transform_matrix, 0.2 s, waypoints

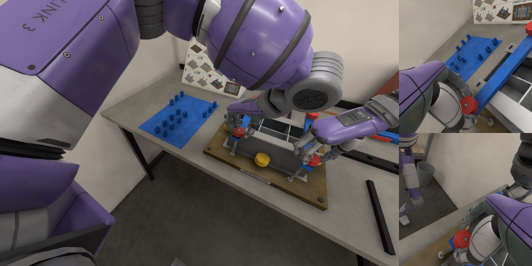R 489 -102 146, 0 -1 -100, -44 90 -1, 31, tips 15 22 124, 24 67 126, 6 69 126, -10 41 66. L 490 92 145, 1 1 -100, -34 -94 -1, 31, tips 16 -23 125, 24 -69 126, 6 -69 126, -10 -40 66. Base. Camera 172 42 437, 60 36 -71, 52 -85 0
right matrix: -0.898 -0.440 -0.001 0.489 -0.440 0.898 -0.008 -0.102 0.005 -0.007 -1.000 0.146; gripper: 0.031; thumb: 0.015 0.022 0.124; index: 0.024 0.067 0.126; middle: 0.006 0.069 0.126; ring: -0.010 0.041 0.066
left matrix: 0.942 -0.336 0.011 0.490 -0.336 -0.942 0.009 0.092 0.008 -0.012 -1.000 0.145; gripper: 0.031; thumb: 0.016 -0.023 0.125; index: 0.024 -0.069 0.126; middle: 0.006 -0.069 0.126; ring: -0.010 -0.040 0.066
base: 0.000 0.000 0.000

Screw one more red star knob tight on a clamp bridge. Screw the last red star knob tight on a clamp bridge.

right matrix: -0.923 0.385 -0.001 0.491 0.385 0.923 -0.009 -0.101 -0.002 -0.008 -1.000 0.147; gripper: 0.013; thumb: 0.016 0.038 0.121; index: 0.023 0.059 0.123; middle: 0.006 0.062 0.123; ring: -0.010 0.041 0.063
left matrix: 0.367 -0.930 0.007 0.489 -0.930 -0.367 0.001 0.092 0.001 -0.007 -1.000 0.145; gripper: 0.014; thumb: 0.017 -0.040 0.120; index: 0.022 -0.058 0.123; middle: 0.006 -0.060 0.122; ring: -0.010 -0.040 0.063
